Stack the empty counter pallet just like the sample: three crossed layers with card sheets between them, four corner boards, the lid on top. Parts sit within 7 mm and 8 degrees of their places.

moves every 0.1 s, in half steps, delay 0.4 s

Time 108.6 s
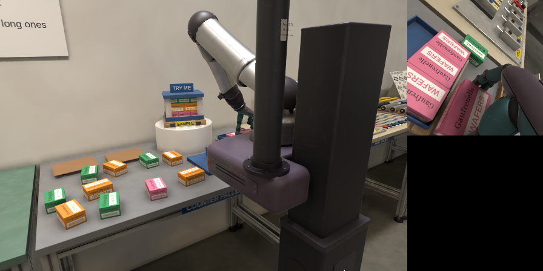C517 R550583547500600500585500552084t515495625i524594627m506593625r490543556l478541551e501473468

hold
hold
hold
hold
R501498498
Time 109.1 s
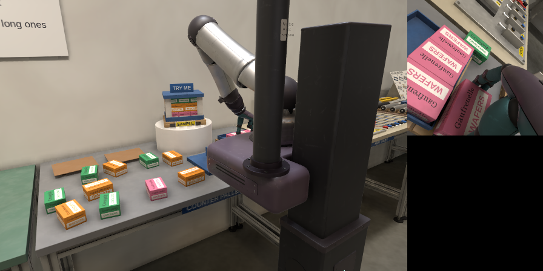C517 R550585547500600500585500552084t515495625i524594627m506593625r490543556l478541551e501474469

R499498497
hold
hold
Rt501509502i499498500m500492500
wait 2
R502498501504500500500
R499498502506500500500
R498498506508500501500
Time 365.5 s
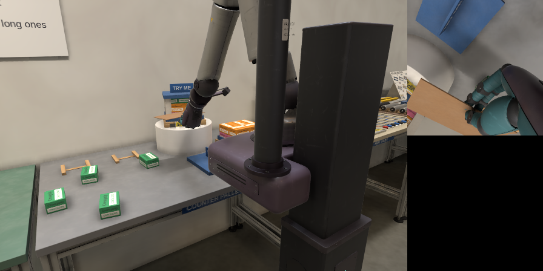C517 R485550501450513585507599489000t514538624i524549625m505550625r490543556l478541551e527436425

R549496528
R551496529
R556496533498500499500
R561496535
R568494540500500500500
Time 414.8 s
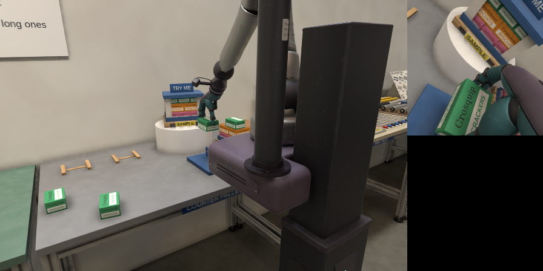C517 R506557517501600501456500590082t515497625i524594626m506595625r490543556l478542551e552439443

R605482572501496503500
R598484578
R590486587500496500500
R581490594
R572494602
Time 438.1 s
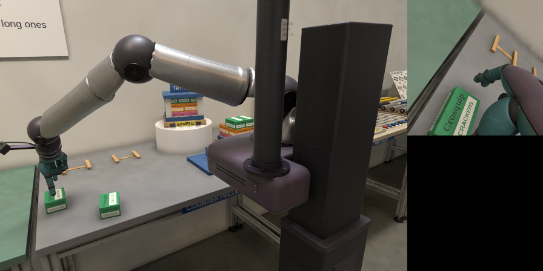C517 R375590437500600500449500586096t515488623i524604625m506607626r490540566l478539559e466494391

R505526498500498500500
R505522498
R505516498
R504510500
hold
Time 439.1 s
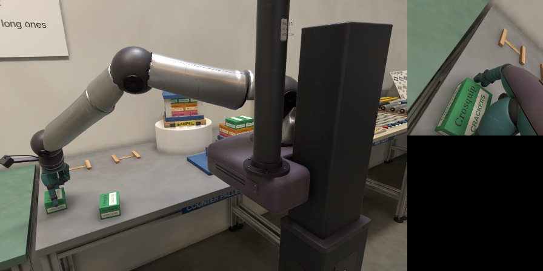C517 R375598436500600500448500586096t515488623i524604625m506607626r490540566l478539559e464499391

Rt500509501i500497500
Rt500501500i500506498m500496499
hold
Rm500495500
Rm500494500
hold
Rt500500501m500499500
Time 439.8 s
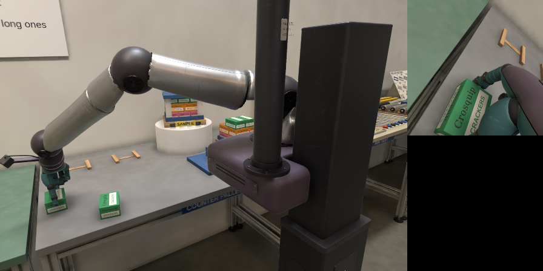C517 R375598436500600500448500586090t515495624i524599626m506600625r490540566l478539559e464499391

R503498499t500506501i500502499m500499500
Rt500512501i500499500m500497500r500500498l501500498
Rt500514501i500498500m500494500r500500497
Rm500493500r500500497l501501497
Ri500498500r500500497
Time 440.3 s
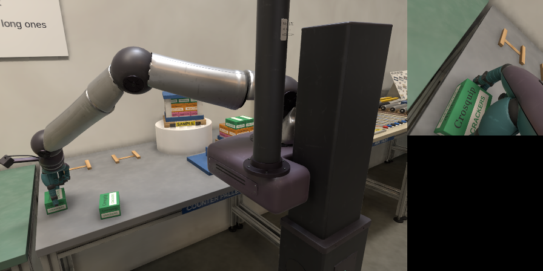C517 R375598437500600500448500586089t515494625i523600626m506595625r490540566l478539559e464499391

Rr500500497l500500498
R503496499r500500497l500500498
R503490499
R503480499r500501497l500501498
R503466499
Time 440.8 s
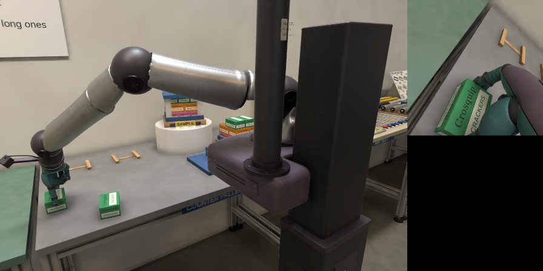C517 R375598436500600500448500586084t515498625i523598627m506595625r490540561l479540556e464500391

R503448499r500501498l500501498
R501428498
R511412504t501511501r500501498l500501498
R532404517
R558410532
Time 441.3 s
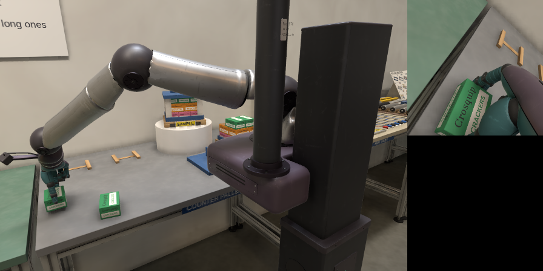C517 R375594436500600500448500586084t515497625i523598627m506595625r490541558l479541553e465497391

R584424544
R600444552
R609462556
R612472559
R615478563
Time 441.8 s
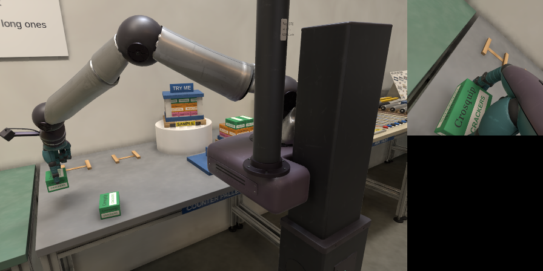C517 R382577440500600500448500586084t515497624i523598627m506594625r490542556l478542551e471481391

R614478565
R615476563
R614476560
R615478558
R616482561
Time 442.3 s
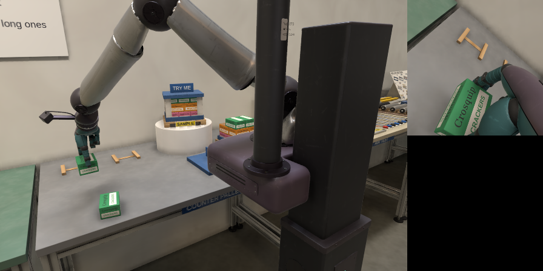C517 R406571454500600500448500586084t515497624i523598627m506594625r490542556l478542551e481465393

R613484562
R613484562
R610480563
R610478563
R612478564t499512501i501500500r499501500
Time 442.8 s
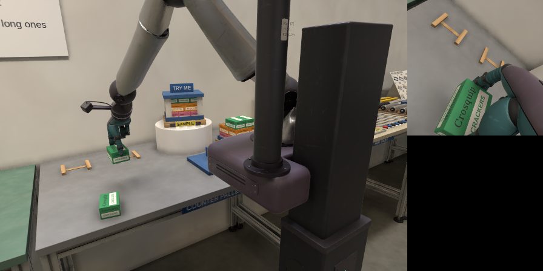C517 R427567464500600500448500586084t515497624i523598627m506594625r490542556l478542551e491454399

R614482565
R615484567
R615484569
R613484568
R611484568502500501500
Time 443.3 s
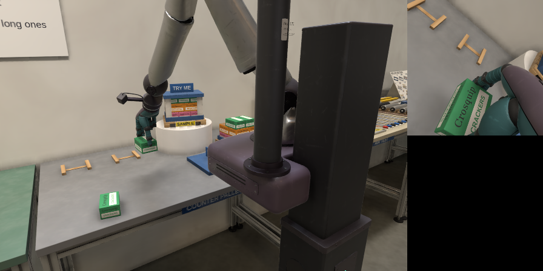C517 R449564477500600500448500586084t515498624i524598627m506595625r490543556l478542551e502445409

R612486566
R606486564t501511501i499500500
R597486560
R589484557
R584486555
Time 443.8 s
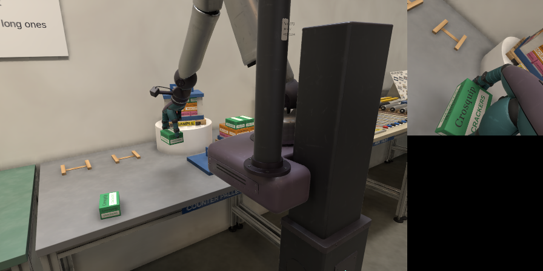C517 R472561491500600500448500586084t514498625i524598627m506595625r490543556l478542551e516439423

R582488554
R580490553
R578490553
R579490551
R581490550
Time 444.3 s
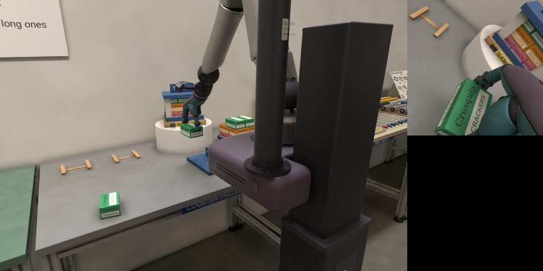C517 R489559502500600500448500586084t515498625i523599626m506595625r490543556l478542551e534437434

R589488557
R595486564
R605486567
R608486569502502501500
R611484568
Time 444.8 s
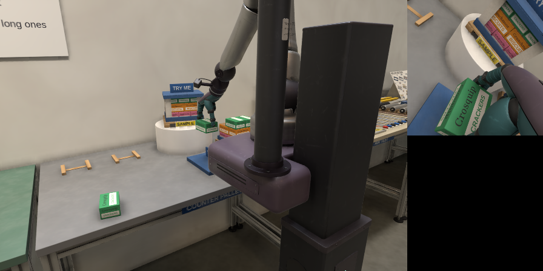C517 R505557512500600500448500586084t515499625i523599626m506595625r490543556l478542551e553439442

R609482567
R608482571
R604486574t499510501i501499500m500493500
R599488580
R593490586
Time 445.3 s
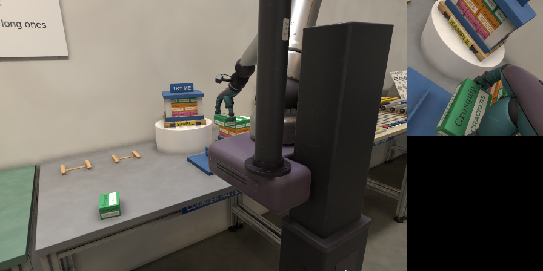C517 R526555526500600501449499586084t515499625i523599626m506595625r490543556l478542551e579446446

R585492596
R575494603
R565496608e536578555
R556496608
R553496611
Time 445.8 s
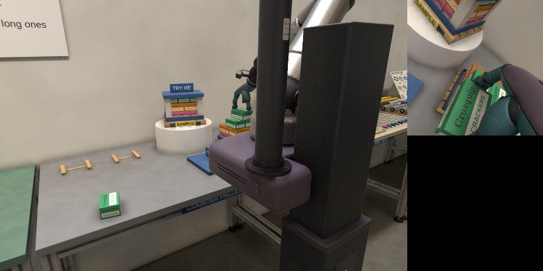C517 R546552542500600501449499586084t514498625i524598627m506595625r490543556l478542551e596459450

R554498614
R549504610
R543518599
R528540569t501511501
R516558541
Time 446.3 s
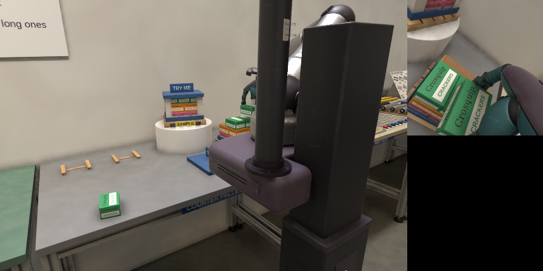C517 R559552565500600500449499586084t514498625i524598627m506595625r490543556l478542551e601475462

R506560517
R502552505
R498538499
R499526497
hold
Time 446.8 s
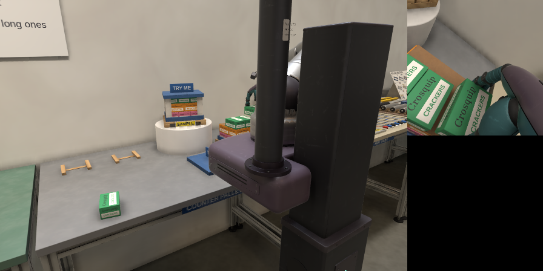C517 R565560579500600500449500586084t515498625i524598627m506595625r490543556l478542551e599487473

hold
hold
R499498497
hold
hold
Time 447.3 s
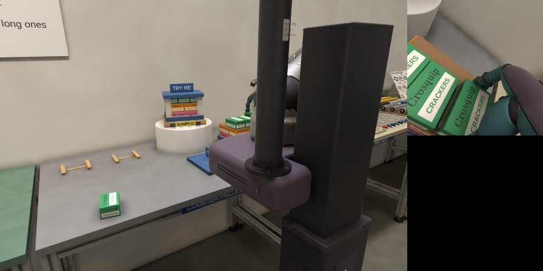C517 R565566580500600501449499586084t515498625i524598627m506595625r490543556l478542551e600490474

hold
hold
R495496496
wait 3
R500498496
Rt502511502i499500500
hold
R499500497
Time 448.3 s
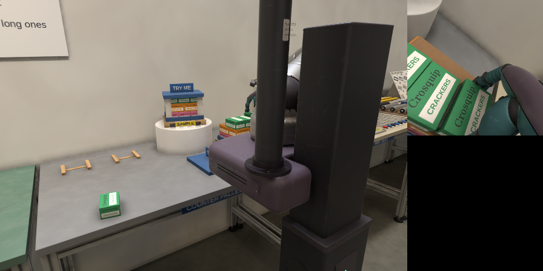C517 R564566580500600501449499586084t515498625i524598627m506595625r490543556l478542551e599490474

R499506497501498503500t500510501
R500510496500498504500
R500512496
R498510495499500504500t498510501
R496510494
R496508494499500502500
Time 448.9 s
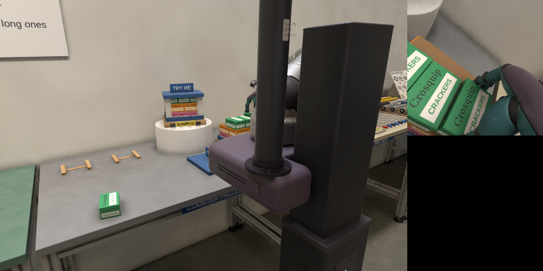C517 R564567579499600501448499586084t516498625i523598627m506595625r490543556l478542551e600491474

R498506495
hold
hold
hold
Rt500505500m500497500
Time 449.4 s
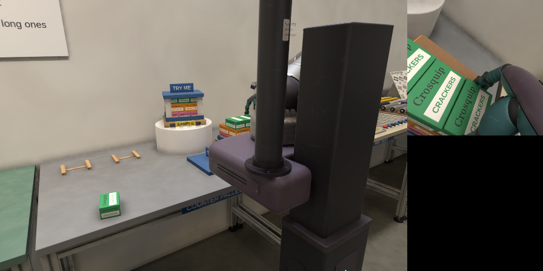C517 R564569579497600500448498586084t515498625i523598627m506595625r490543556l478542551e601492474

Rt500499500m500499500
Rt500498500i500502499m500502500
Rt500497500m500504500
Rt500494499i500504499m500512500r500499502l500499501
Rt500492498i501507498m500510500r501497503l501497503
Rt500495499i501509498r500498506l500499504
Ri501505498r500499504l500499503
Rl500501504
Rr500500502l501499504
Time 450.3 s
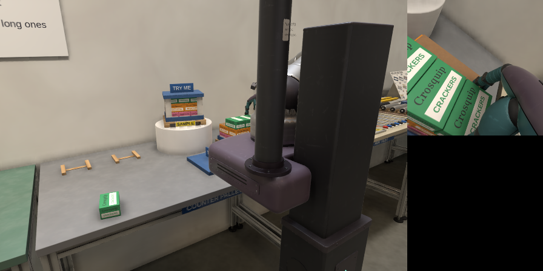C517 R564569579497600500448498586095t515491624i523599626m506604625r490542557l478541551e601493474

Rr500500502l501499504
Rr500500502
Rr500500502
Rr500500502
hold
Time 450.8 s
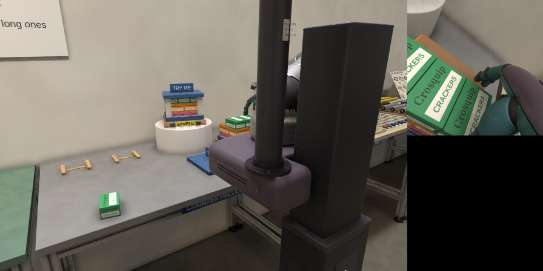C517 R564569579497600500448498586096t515488623i524606624m506607625r490540563l479539558e601493474

Rr500500501
hold
R501492496
R501484496e505500498
R501474496
R500464496
R499452491
R495440481
R484440455
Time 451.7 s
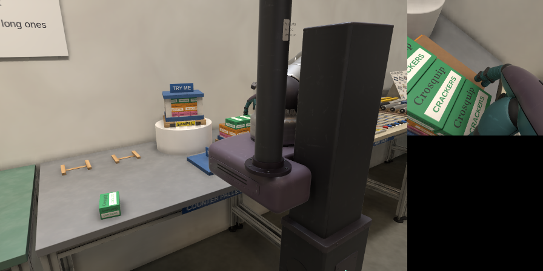C517 R564568579497600500448498586096t515488623i524606624m506607625r490540566l479539560e601492473

R469446427
R459462402500502500500
R454474389
R452484382e501420427
R451488379500502500500
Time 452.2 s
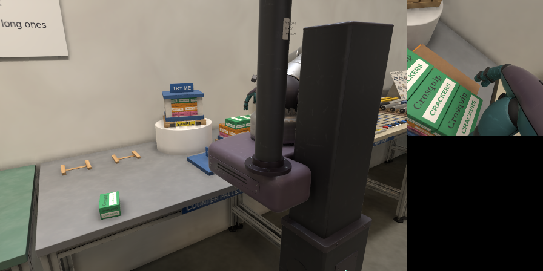C517 R563558575497600501448498586096t515488623i524606624m506607625r490540566l479539560e602483468

R444492381
R437494382498504499500
R426500389
R420502397498504499500
R412508403500504500500
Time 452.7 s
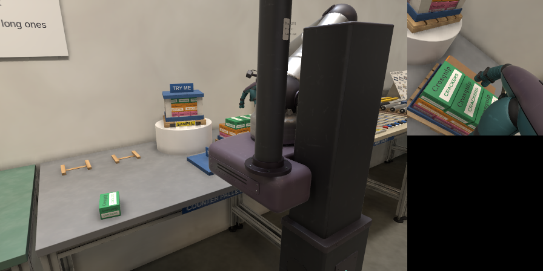C517 R552554551497600501450497586096t515488623i524606624m506607625r490540566l479539560e601466454

R408510407500504500500
R404512410500504500500
R403510414498504499500
R403512414498504499500
R404510417500504500500
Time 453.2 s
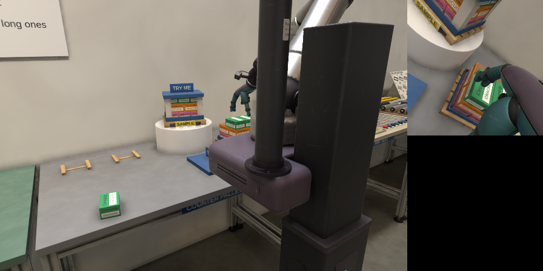C517 R537554533498600501452498588096t515488623i524606624m506607625r490540566l479539560e586450446

R416510424500504500500
R429510435
R440510444500504500500
R443510449
R445508450
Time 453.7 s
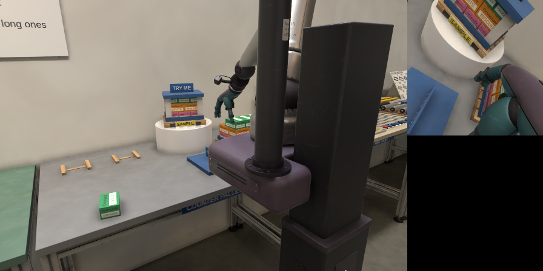C517 R518557516498600500454499589096t515488623i524606624m506607625r490540566l479539560e560439441

R444508452500502500500
R445508450
R442508451500504500500
R441508449
R440508446
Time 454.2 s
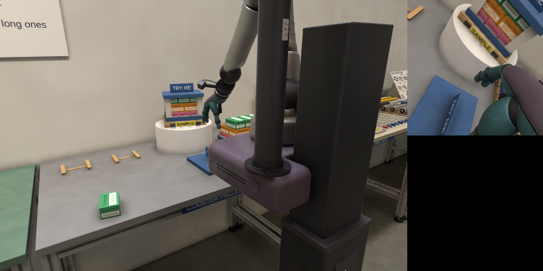C517 R505559505498600500456499590096t515488623i524606624m506607625r490540566l479539560e542436435

R436506444501502498500
R432506443
R427508439500504500500
R421510432
R414512425500504500500
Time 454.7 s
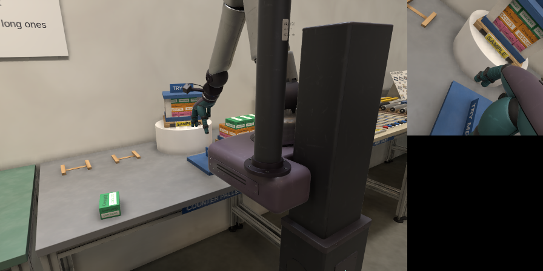C517 R493561495498600500458499591096t515488623i524606624m506607625r490540566l479539560e526436426

R410514417
R406516411501504498500
R409518408
R412520407502504501500
R415522406502504501500e458558382
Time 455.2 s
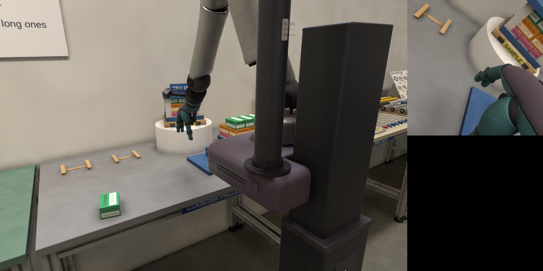C517 R477563483499600500461500592096t515488623i524606624m506607625r490540566l479539560e510441410

R415522406500504500500
R417522407500504500500e477562394
R419520406
R420520404500504500500
R420520404
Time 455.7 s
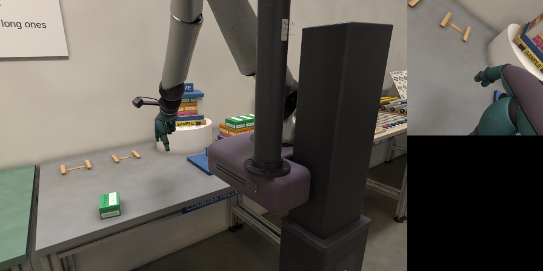C517 R458568465500600501463499593096t515488623i524606624m506607625r490540566l479539560e498452385

R419522406
R418522407500502500500
R421526411
R426532415500502500500
R439544431
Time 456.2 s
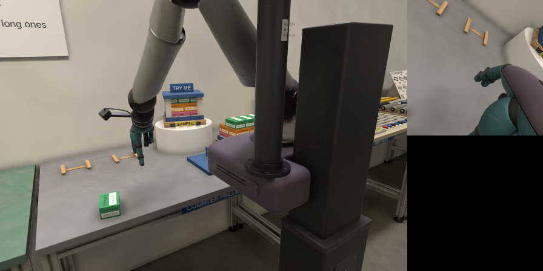C517 R441572446500600501466499594096t515488623i524606624m506607625r490540566l479539560e495465366

R454552447
R475554471
R490552487
R499540497
R500530500
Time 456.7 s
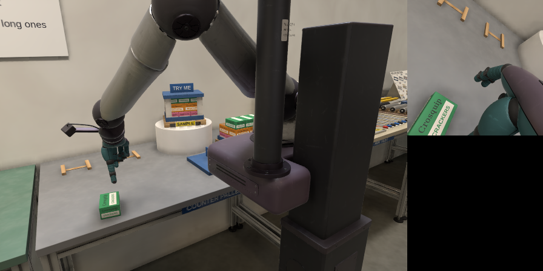C517 R426579430500600501467499595096t515488623i524606624m506607625r490540566l479539560e493479356

hold
hold
hold
hold
hold
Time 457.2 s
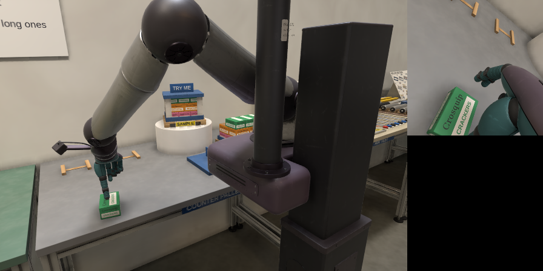C517 R423588427500600501467499594096t515488623i524606624m506607625r490540566l479539560e490484355

hold
R503500503
R505500504
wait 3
R502504501
R501508503
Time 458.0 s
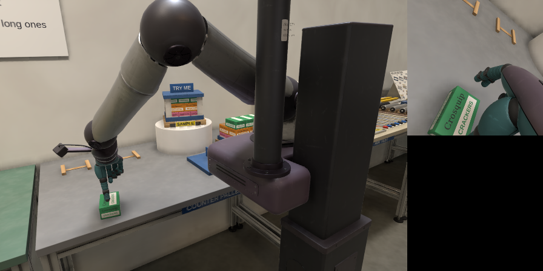C517 R423588427500600501467499594096t515488623i524606624m506607625r490540566l479539560e489484355

R501516503497500501500
R501522503
R502528501
R503532499
R500532500
R499528502
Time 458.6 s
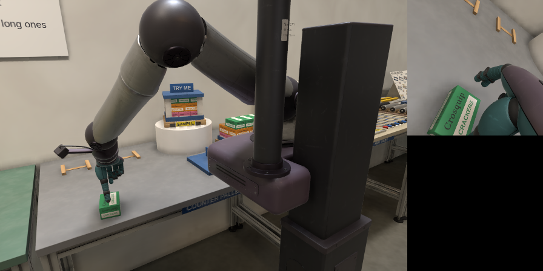C517 R423590428500600500467500595096t515488623i524606624m506607625r490540566l479539560e488485356

R499524502
R502518501
hold
hold
R500500500
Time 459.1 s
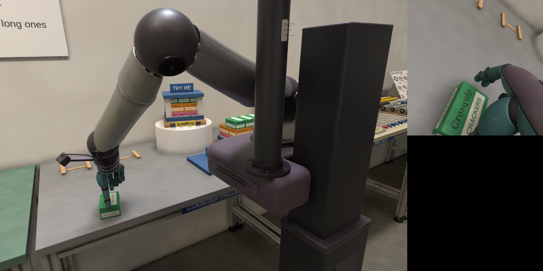C517 R423596428500600500467500595096t515488623i524606624m506607625r490540566l479539560e486489356

hold
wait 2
Rt500505501i500490501m500495500
hold
Rt500505501i500492501m500495500
Rt500506500i500494500m500495500
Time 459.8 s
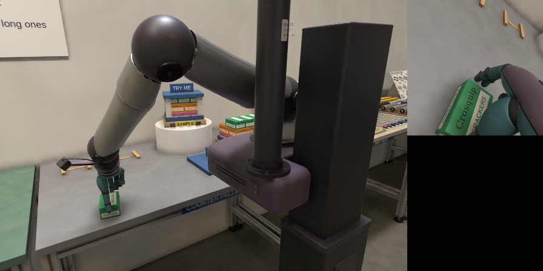C517 R423598428500600500467500594096t515488623i524606624m506607625r490540566l479539560e485490356

Rt500506500i500494500m501495500
Rt500501500i500499500m501495500
Rt500499500m500495500
Rm500495500
Rm500495500
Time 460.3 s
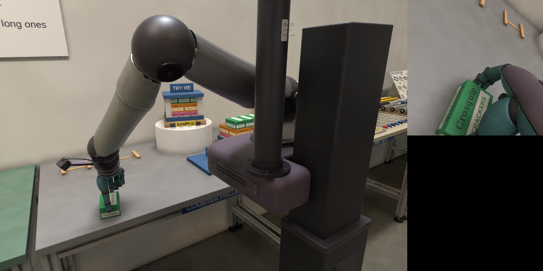C517 R423598428500600500467500594086t515495624i524594625m506598625r490540566l479539560e485490356

Rt500505501i500498500m500499500
Rt500510502i500496501m500498500r500500499l500500499
Rt500515502i499494501m500496500r500500497l500500497
Rt500514502i499493501m500494500l501500497
Rr500500497
Rr500500497l501501497
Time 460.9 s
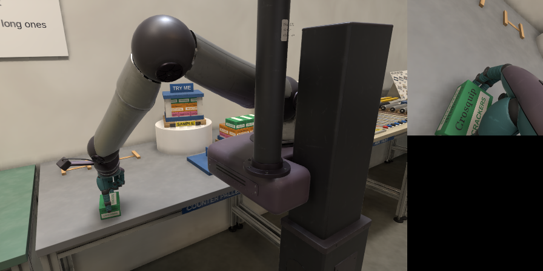C517 R423598428500600500467500594084t515495624i524594625m506594625r490540566l479539559e485490356

hold
Rr500500497l500500498
R504494501r500501497l500500498
R504486501
R504474501
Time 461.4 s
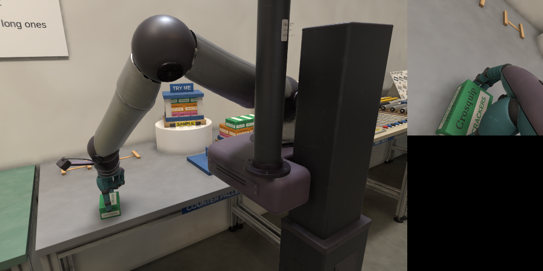C517 R423598428500600500467500594083t515496625i524594626m506594625r490540561l479540555e485490356

R502460501r500501498l500501499
R502440501
R505422504e526454500
R519408518r499501499l500501499
R537406536500502500500
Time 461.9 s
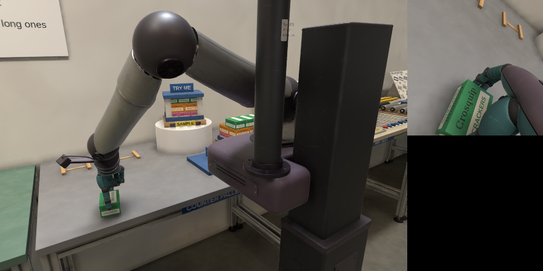C517 R423595428500600500467500594082t515497625i524594626m506594625r490541558l479540553e486488356

R559418558500506500500
R573434572500510500500
R583452583498512499500
R586462586500514500500
R590470587500516500500
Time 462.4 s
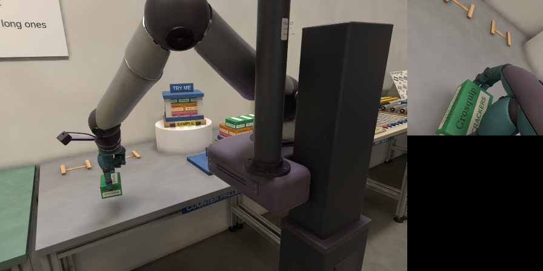C517 R427578432500600500468500595082t515497625i524594626m506594625r490542556l478541551e493476358

R590472587500518500500
R590474587500520500500
R589476589500522500500
R589478591500522500500
R590478594500522500500
